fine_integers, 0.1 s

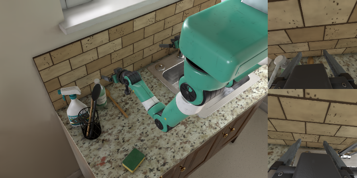R 535 -200 201, 84 0 -54, 0 -100 0, 80. L 535 199 173, 84 0 -54, 0 -100 0, 77. Base. Camera -240 612 1030, 53 -39 -75, -59 -81 0
53500,-19961,20081,27536,-3,15123,8000,53452,19935,17260,27572,1,15058,7738,0,0,0

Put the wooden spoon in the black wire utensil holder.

53497,-19960,20078,27536,-2,15122,8000,52833,19430,14244,28211,-130,13752,4234,-3,-7,0
